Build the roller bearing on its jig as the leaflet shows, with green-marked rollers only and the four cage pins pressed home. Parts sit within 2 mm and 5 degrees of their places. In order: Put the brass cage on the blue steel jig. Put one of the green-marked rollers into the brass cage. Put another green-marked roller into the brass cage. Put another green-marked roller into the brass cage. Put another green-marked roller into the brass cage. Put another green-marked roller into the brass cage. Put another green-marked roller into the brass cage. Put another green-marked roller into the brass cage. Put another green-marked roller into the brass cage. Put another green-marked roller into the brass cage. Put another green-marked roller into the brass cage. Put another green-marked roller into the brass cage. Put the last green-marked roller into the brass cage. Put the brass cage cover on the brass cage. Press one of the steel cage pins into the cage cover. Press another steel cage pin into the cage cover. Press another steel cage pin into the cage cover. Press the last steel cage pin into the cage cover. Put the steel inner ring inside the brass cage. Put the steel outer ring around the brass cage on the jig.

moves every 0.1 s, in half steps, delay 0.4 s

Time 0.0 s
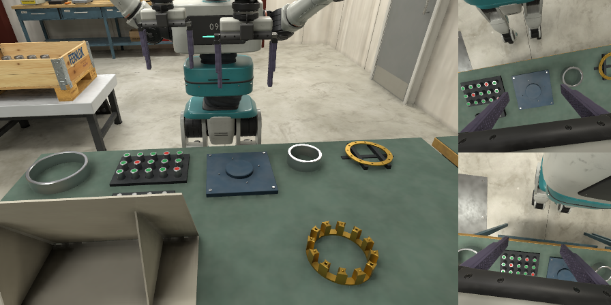C533 R450572490500600501600500502128e382491519 L509573448500600500600500502128e576512483

hold
B505500500
B517500500
B532500500
B545500500
B553500500
B554500501
B550500501
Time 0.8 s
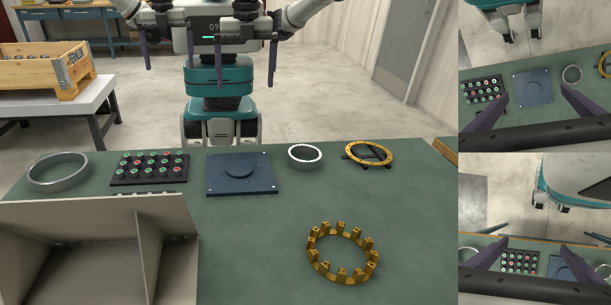C533 R450572483500600500600500502128e382491512 L509573442500600500600500502128e576512476

B541500500
B527500500
B511500500
hold
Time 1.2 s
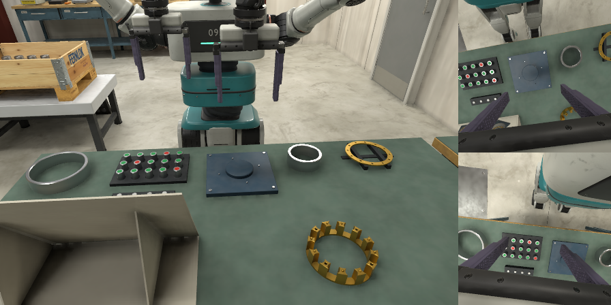C533 R450572459500600501600500502128e383491489 L510574417500600501600500502128e576512453

hold
hold
hold
hold
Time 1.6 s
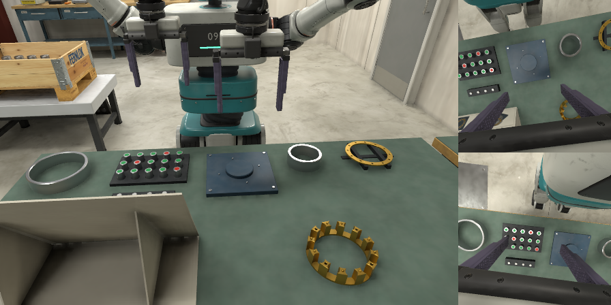C533 R451572452500600501600500502128e383491481 L510573410500600501600500502128e576512445

hold
L506504496500498500500
L514510488500494500490
L528518478500490500500
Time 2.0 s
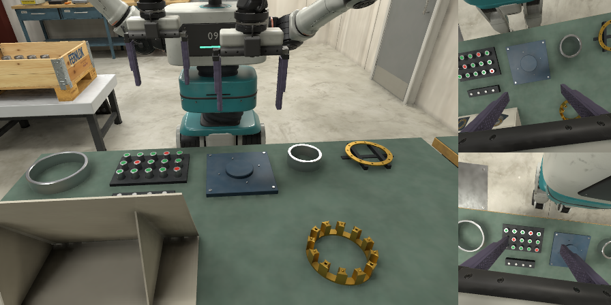C533 R450572452500600501600500502128e383491482 L510573411500600500600500502128e576512445

L540526468500486500479
L552532459500480500500
L563538453500476500488
L565540451500474500500
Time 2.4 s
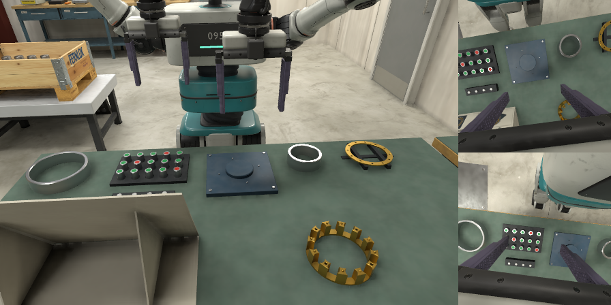C533 R450572452500600500600500502128e383491482 L513575408500600500600500506128e578514445

L565542449498474500489e522520502
L565542449498476500500
L565540449500476500489
L567542451500474500500
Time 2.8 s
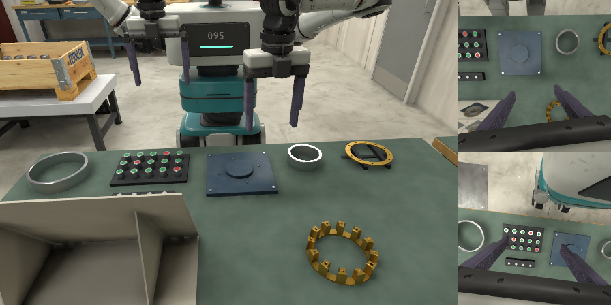C533 R451572452500600500600500502128e383491482 L526584398500600501597500523096e584519445

L567542449498476498488
L565540449498476498500
L563540449498474500489e496520492
L565540451500474500500
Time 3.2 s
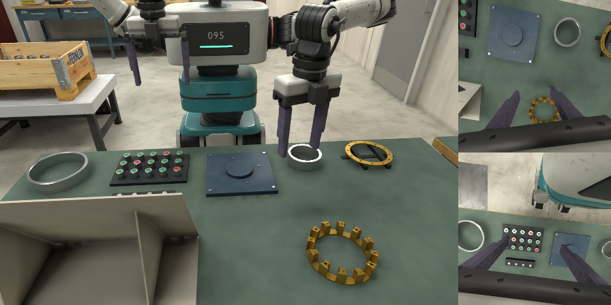C533 R450572452500600500600500502128e383490482 L540593386499600501591500542074e588525445

L565540451500476498493
L559550453498480498500
L550560457498484500500
L534560468
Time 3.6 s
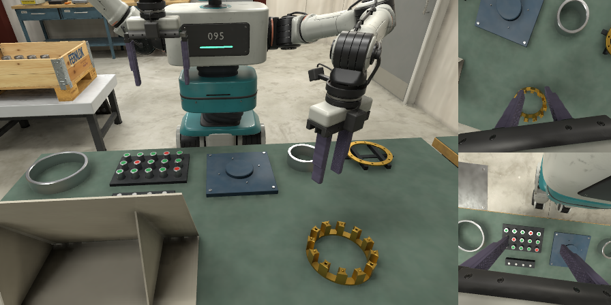C533 R450572452500600501600500502128e383491482 L555602375499600501581500559051e587531443

L520556478
L512540486498500498500
L506524492
L502510496
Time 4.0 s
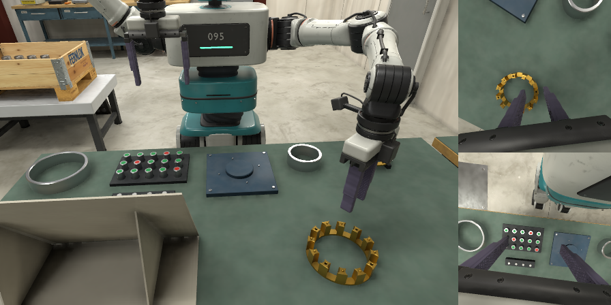C533 R451572452500600500600500502128e383491482 L566614366499600501573500568044e583540439

hold
L500500500
hold
L500500500500500500503
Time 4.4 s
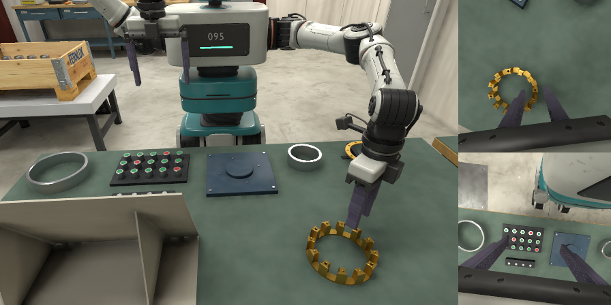C533 R451572452500600500600500502128e383491482 L568621364500600501573500568044e581544437

L500506498
L502516496500500500496
L502528496
L502538496500500500489e492514494
Re500496498 L502542496
L502540498500500500493
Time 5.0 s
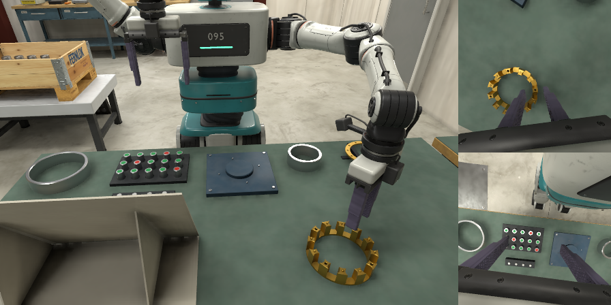C533 R450572452500600501600500502128e383491482 L568622363500600501573500568044e581545437

L502532500e496514498
L500516498498500500500
L500510500
L500504500
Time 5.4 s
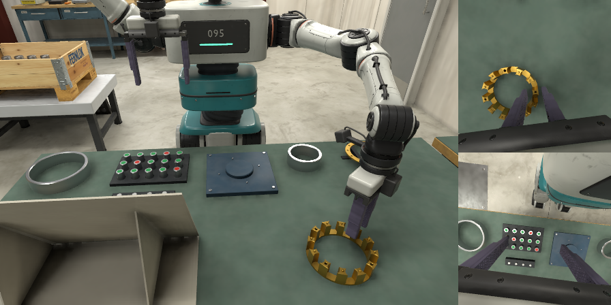C533 R450573452500600501600500502128e383491481 L568630363500600501573500568034e579550436

hold
hold
L500500500500500500466
hold
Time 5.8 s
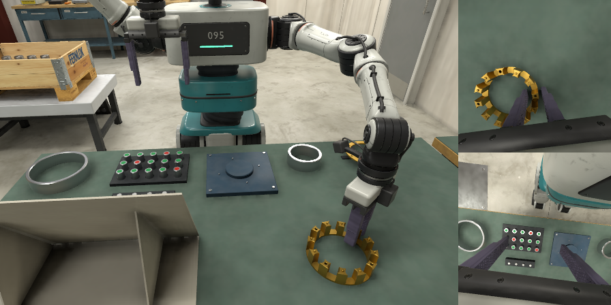C533 R450572452500600500600500502128e383490481 L568634362500600500573500568034e579550436

hold
hold
hold
hold
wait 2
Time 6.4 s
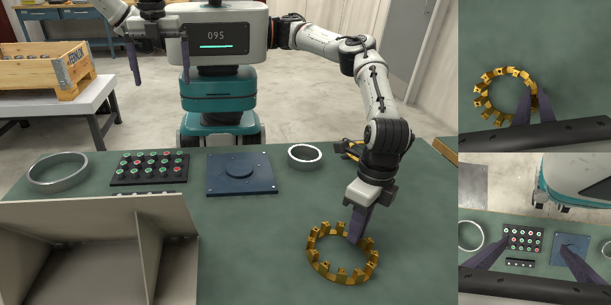C533 R451572452500600500600500502128e383490481 L569634363500600500573500568015e579550436

L498494498
L498486500
L498476500
L498468498
L498468496
L500472498
hold
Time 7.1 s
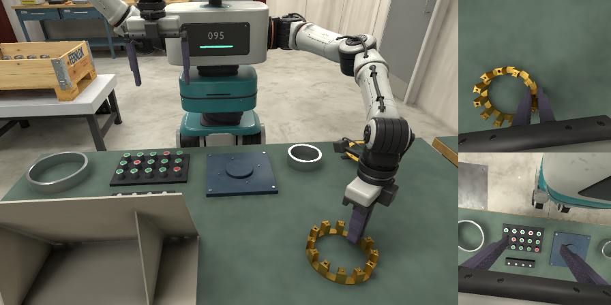C533 R451572452500600501600500502128e383491481 L569632363501600502573498568015e579549436

L498490498496500504500
hold
hold
hold
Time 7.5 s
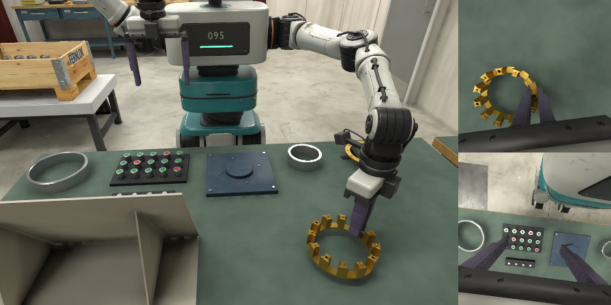C533 R451572452500600501600500502128e383490481 L568628363501600501573499568015e579547436

hold
L498490502
L496484506
L494472512
L488464518498500504500
L480460530498502504500
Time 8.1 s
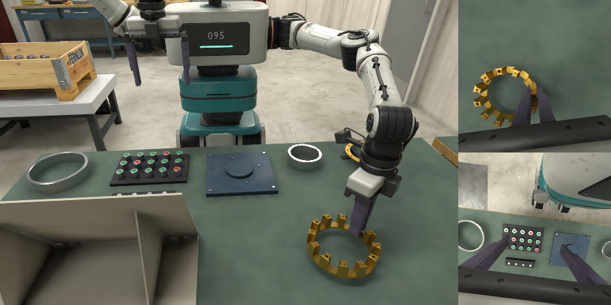C533 R451572452500600501600500502128e383490481 L568627363500600501573499568015e580547436

L472464544498506504500e536464524
Re500502502 L461476554498510504500
L455488562498512502500e534480524
Re502490496 L451490563498514502500
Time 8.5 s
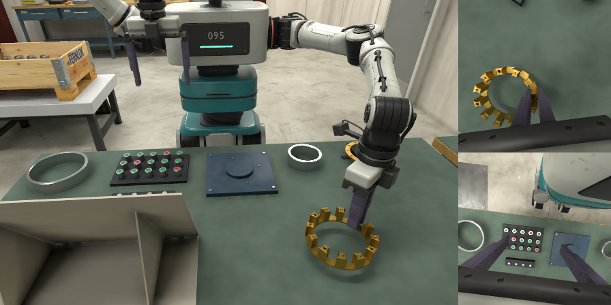C533 R451572452500600501600500502128e383490481 L566622366500600500573500568015e586542439

L451496565500514504500e526492518
Re500492498 L449492559498514506500
L453500566500514504500
L451494561498514504500
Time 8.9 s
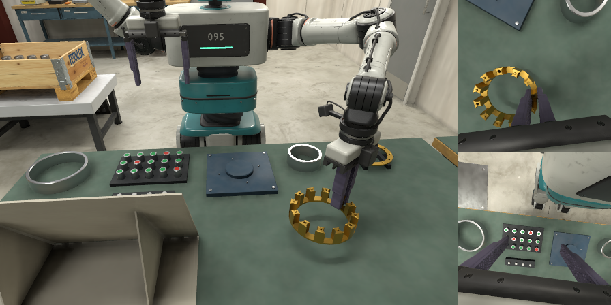C533 R451572452500600501600500502128e383492482 L558619378501600500579500562015e593536445

L451496561500514502500
L451494559500514502500
L451494561500514504500
L451496563500514504500
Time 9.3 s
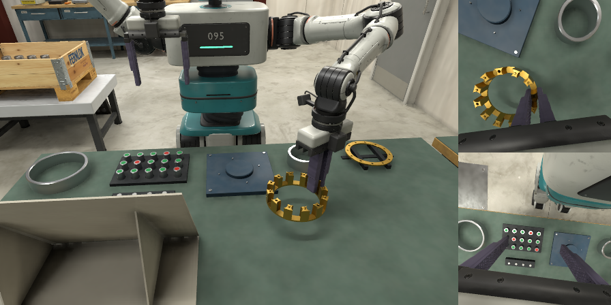C533 R451572452500600501600500502128e383491482 L546619395500600500586500552015e597533449

L453496564500514504500
L453496564500514504500
L453496562500512504500
L457500554500512502500e482490488
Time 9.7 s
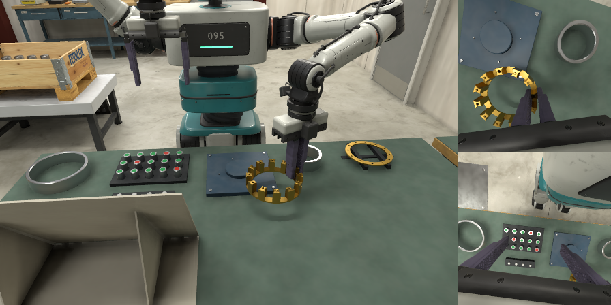C533 R450572452500600501600500502128e383491482 L537619407500600500590500543015e597532449

L463504548500510502500
L472512540500506504500
L478520532
L482522526
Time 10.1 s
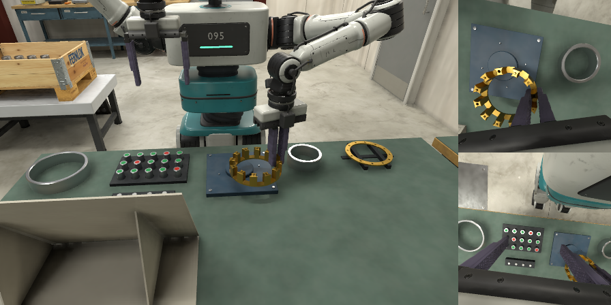C533 R451572452500600501600500502128e383490481 L527619421500600500594500534015e594530447

L484520522
L488514516
L494508510
L496502504
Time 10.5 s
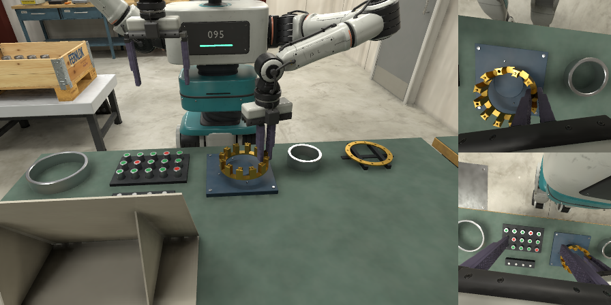C533 R451572452500600501600500502128e383490481 L522623429500600500595500531015e591532444

hold
hold
hold
L500498500
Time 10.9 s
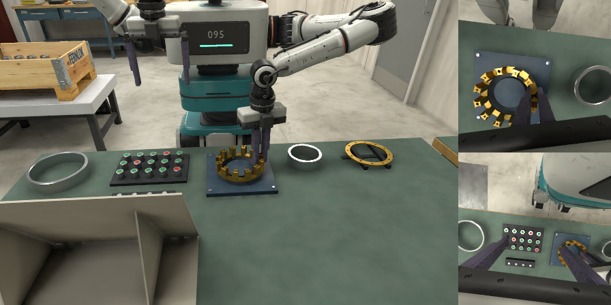C533 R451572452500600501600500502128e383490481 L520627432500600500595500531015e589533443

L498502502
L498504502
L498504502
L498504500
L498502500
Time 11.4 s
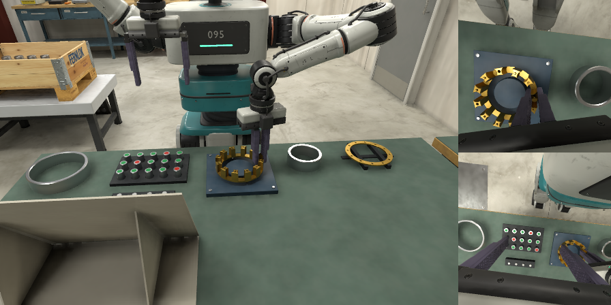C533 R451572452500600501600500502128e383490481 L520628432500600500595500531015e589534443

L498500500
L498500500
hold
hold
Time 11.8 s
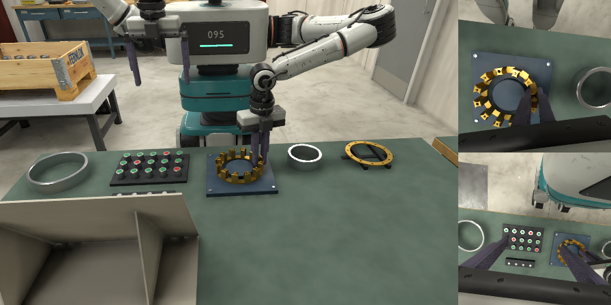C533 R451572452500600501600500502128e383490481 L519630432500600500595500530015e589535442

L500504500500500500514
L500504500500500500506
hold
hold
hold
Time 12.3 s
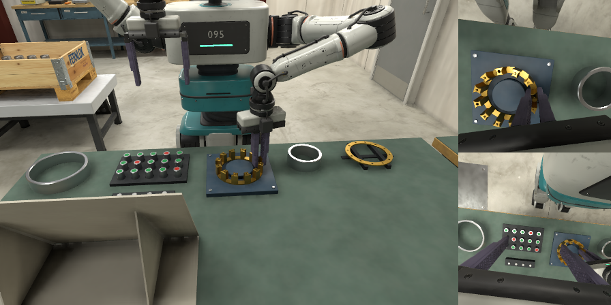C533 R451572452500600501600500502128e383490481 L519630432500600500595500531015e589535442

hold
hold
hold
hold
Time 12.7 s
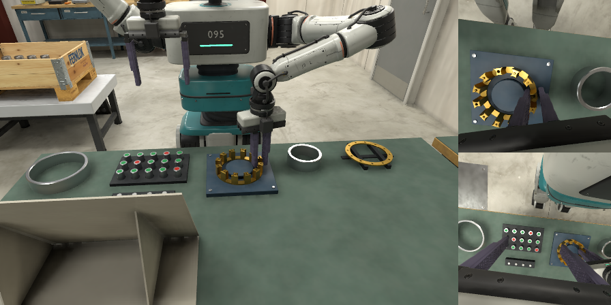C533 R451572452500600500600500502128e383490481 L520630432500600500595500531020e589535443

hold
L498498500e496492500
L498490500
L498472500
L498454500
L508442502
L520432506
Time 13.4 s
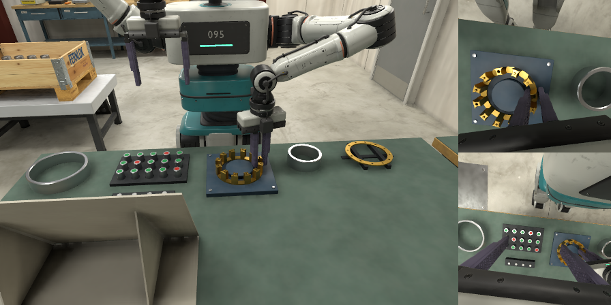C533 R451572452500600501600500502128e383490481 L520630432500600501595500531020e589534443

L542442510500500500505
L568468517
L584488521502500500503e569506569
L588496521
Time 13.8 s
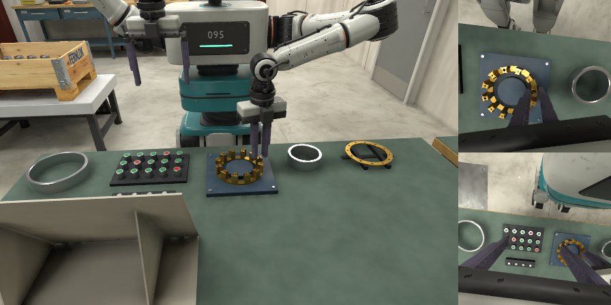C533 R450572452500600501600500502128e383490481 L521617432500600500595500531021e593528447

L586498519
L586500519
L588500517500500498503
L588500517
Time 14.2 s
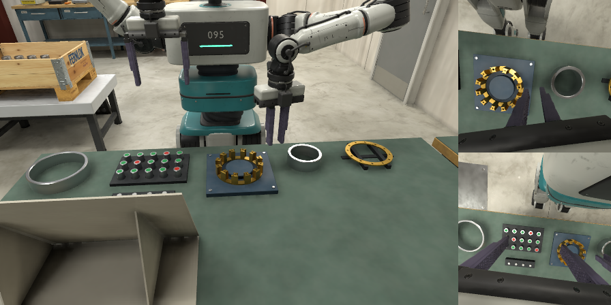C533 R451572452500600501600500502128e383490481 L536612436499600500595501530026e608529462

L588498519500500498504
L588498519
L588498519502500496506
L588498519
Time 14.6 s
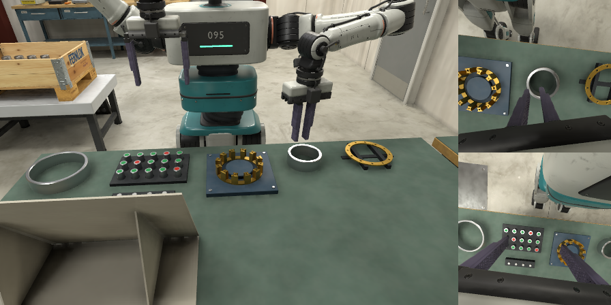C533 R451572452500600501600500502128e383490481 L555612440499600500595501530024e621538482

L588498517500500498500
L588498519e499550572
L590498521500500498503
L590496519
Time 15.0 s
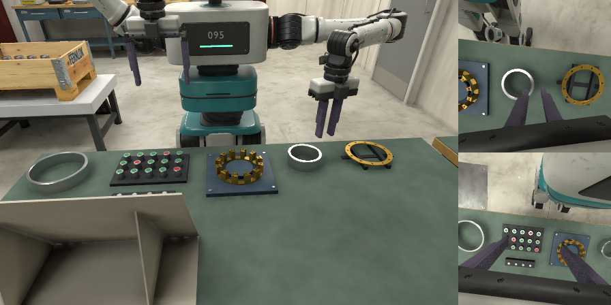C533 R451572452500600501600500502128e383490481 L574612444499600501595501530030e626548502

L590500517e490532544
L590506517
L586516513
L580530509
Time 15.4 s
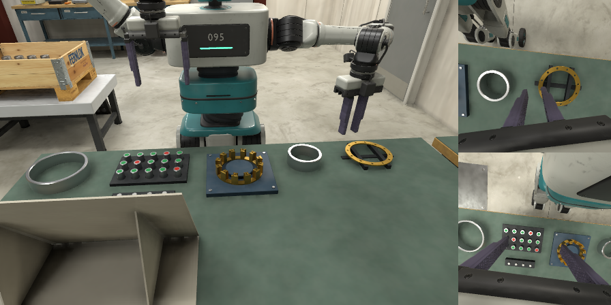C533 R451572452500600501600500502128e383492482 L594611448499600500595501530033e625558518

L570538503500500498504e494510514
L558536501
L542528500
L526520502
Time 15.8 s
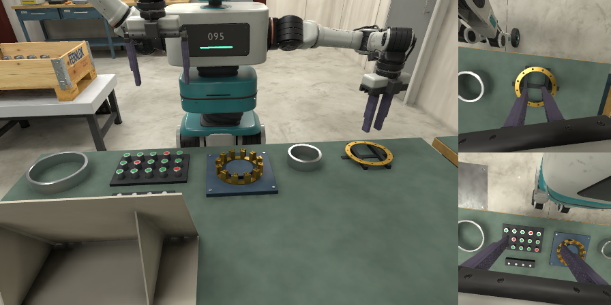C533 R451572452500600501600500502128e383491482 L613614451499600500595501530033e623562525

L512510500500500498497
hold
L502500498
hold
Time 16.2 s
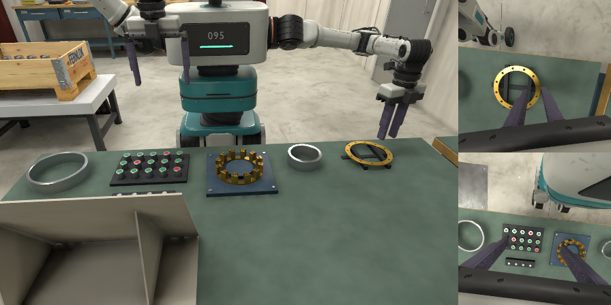C533 R451572452500600501600500502128e383490482 L624621452499600500595501530037e622563527

L500500500
hold
hold
hold
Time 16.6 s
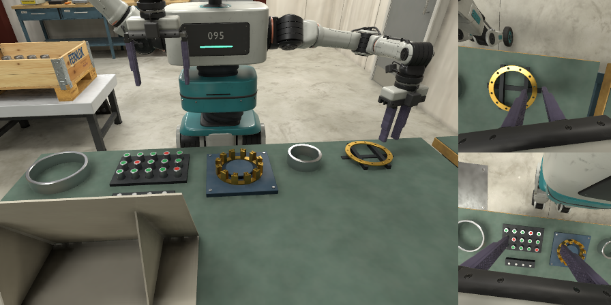C533 R450572452500600501600500502128e383490482 L625622452499600500595500530034e622563527

R498500498
R494498496498504500500
R490496490498508498500
R484494486496510498500
R476492482494514496500e482506526
R470490478494518496500
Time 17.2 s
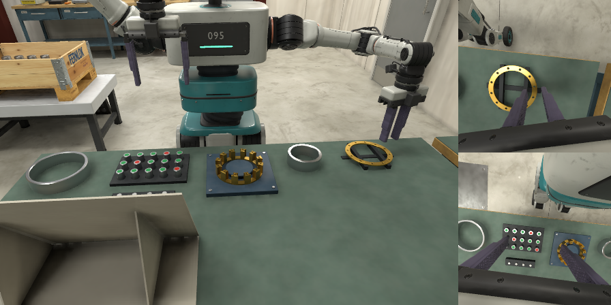C533 R450572452500600500600500501128e383491482 L625622452500600500595500530034e622563527

R464488476494520494500e476512532
R460488474494522494500
R454488474492526492500e470522540
R450490473492528490500
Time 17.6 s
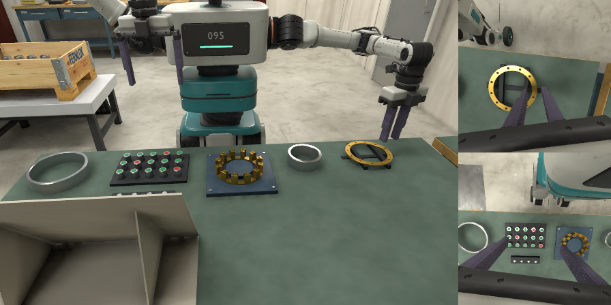C533 R444570447503600496599496488128e378493487 L625622452499600500595500530034e622563527

R448492475492528490500e464532544
R446494475494530488500e468534544
R446498477496530486500e464544542
R448504481496530484500e462552538
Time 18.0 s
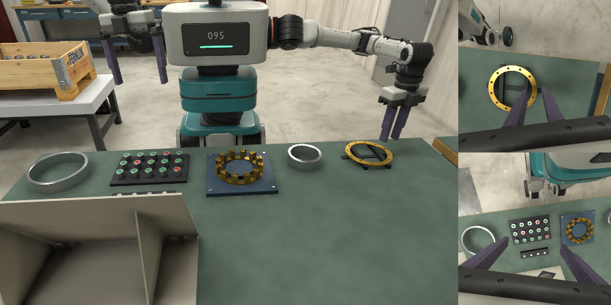C533 R435568442509599490595489471128e370498495 L625622452499600500595500530034e622563527

R450510483498528482500e464558534
R458518486500526482500
R466526486502524480500e468570518
R474530486502520480500
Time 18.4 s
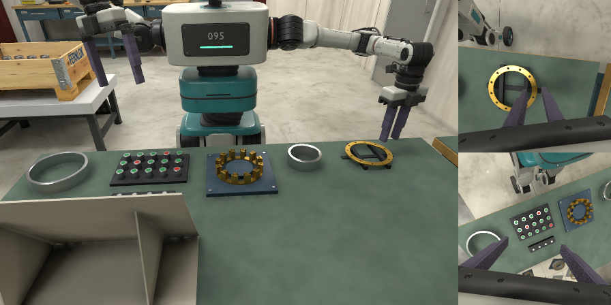C533 R423567437518597484584476451128e362509504 L625622452499600500595500530034e622563527

R486536486504516480500
R498542486506514480500e480574488
R510544486508510482500e484576476
R524546488510504484500e488574464
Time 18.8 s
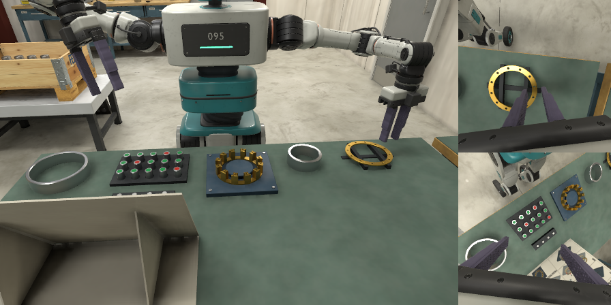C533 R415574434532593480567463436128e354525508 L625622452499600500595500530034e622564527

R534546488510500486500
R544544486510496490500e501564444
R552544489510492492500e507560434 Le500500500
R556542489510490496500e513544434
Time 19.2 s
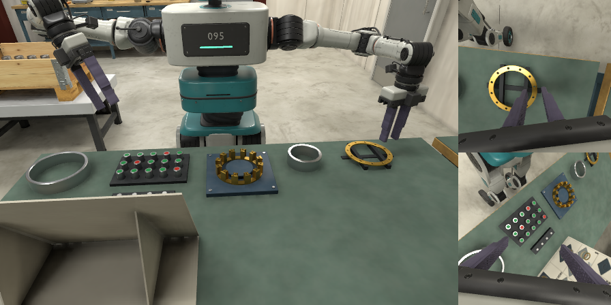C533 R419583430544588484558459430128e351542503 L625622452500600500595500530034e622564527

R562538493508486500500e517536424 Le500506500
R562538495508486504500e521522426
R558534497506486508500e525514426
R552530499504484512500e529500428
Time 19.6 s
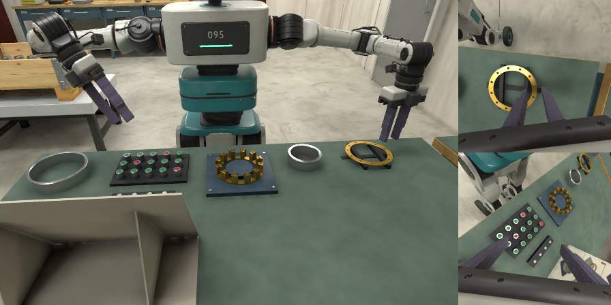C533 R428592428549587493559461430128e352555490 L625622452500600500595500530034e622563527

R544530500502484514500e531492432
R538528500500486516500e531484438
R530526500498486520500e533480442 Le500500500
R524524498498486520500e535474446
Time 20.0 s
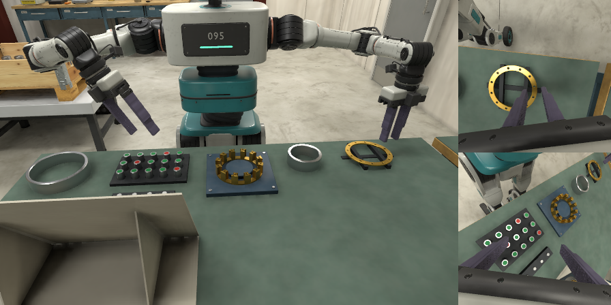C533 R441600427544590503570468436128e357558473 L625622452500600500595500530034e622563527

R516524496498488520500e533472452
R508522496496490522500e530472460
R504516494494492520500e530470466
R500514494494492518500e526468472 Le500502500
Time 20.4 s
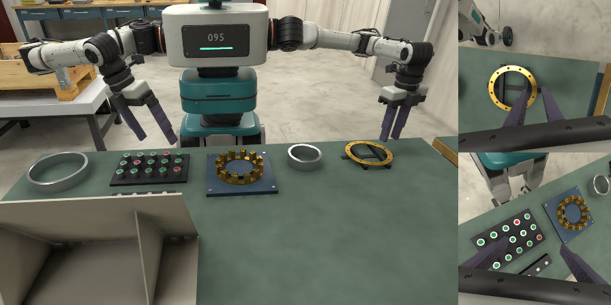C533 R449605427530595507580479444128e365553460 L625621452500600500595500530034e622563527

R496514492494494518500e524472476
R494508492494496516500e522476480
R492504492496496514500 Le500498500
R492506494496496512500e516480488
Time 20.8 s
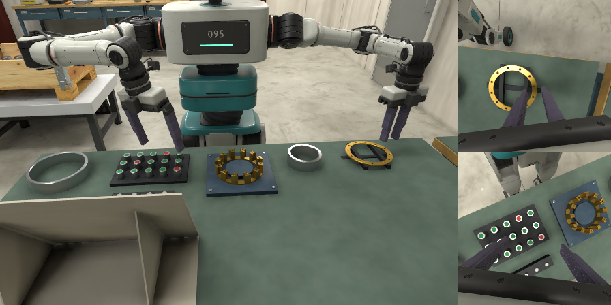C533 R449610426514599505586490451128e371546452 L625622452500600500595500530034e622563527

R496504494496498508500
R498500498498498504500
hold
hold
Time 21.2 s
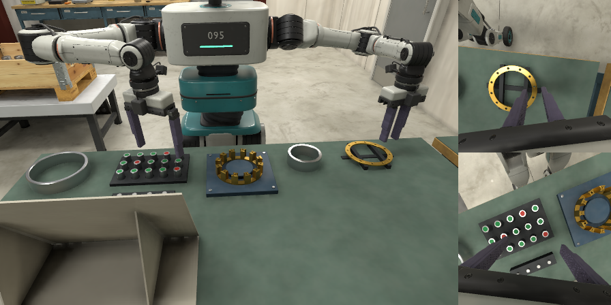C533 R448612424502600501589499454128e376542448 L625622452500600500595500530034e622564527

hold
R500506500500500500460
R500514498500500500460
R500520498500500500460
R500524500
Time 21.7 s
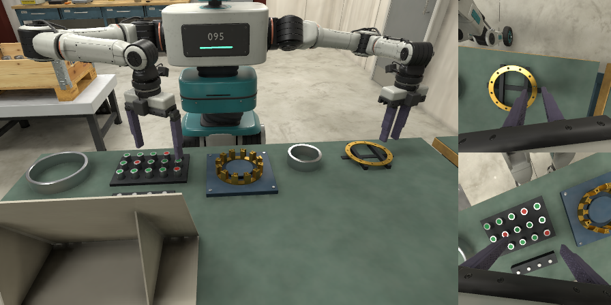C533 R448612424501600501589500454128e376541447 L625622452500600500595500530034e622564527

R500526500500500500460
R500526500500500500460
R500526500500500500462e502504498
R500526500
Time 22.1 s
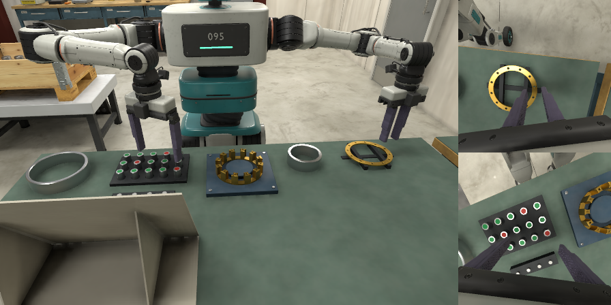C533 R448615423501600501589500454098e376543447 L625622452500600500595500530034e622564527

R500524500
R500524500
R500522500
R500520500
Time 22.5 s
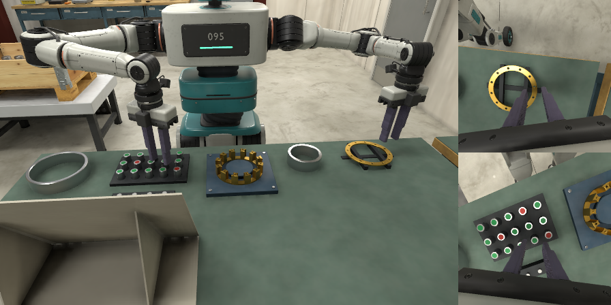C533 R448622423500600501589500455031e377545446 L625622452500600500595500530034e622564527

R500520500
R498520502
R498518500
R500514498
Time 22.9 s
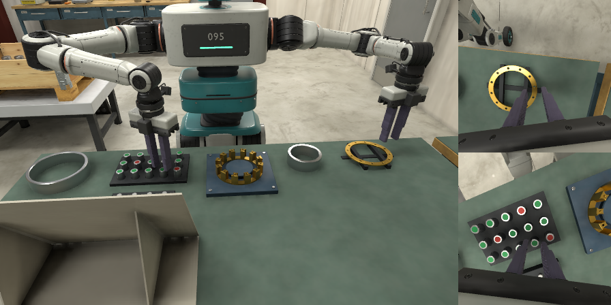C533 R448626423500600501589500455031e377547446 L625622452500600500595500530034e622564527

hold
hold
hold
R500500500500500500469
